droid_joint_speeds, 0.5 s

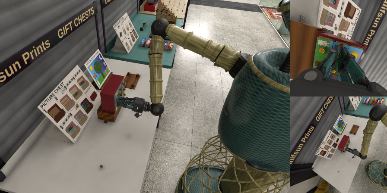R joints 105 33 29 125 -10 102 51, 735 -240 155, 98 -22 0, 0 0 100, 9. Torso joints 703. Base. Camera 621 647 987, -3 -75 -66, -100 0 5

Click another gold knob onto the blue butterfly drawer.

[0.00, 0.00, 0.00, 0.02, 0.00, 0.02, 0.00, 1.00, 0.000, 0.000, 0.000, 0.000]
